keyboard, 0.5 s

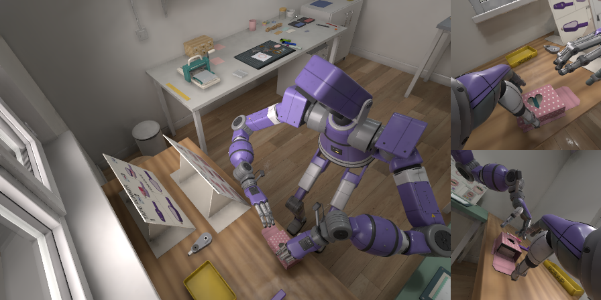R 87 924 481, 23 72 -65, 23 -69 -68, 96, tips 15 -9 124, 21 102 125, 4 102 125, -13 103 122. L 157 921 363, -16 96 25, 87 2 49, 77, tips 15 4 125, 18 -97 127, 2 -79 123, -13 -65 117. Base. Camera 1001, -6 73 69, 100 9 0

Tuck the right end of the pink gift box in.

L> z19 index 1 -2 -1 middle 2 -10 -1 ring 1 -10 -1
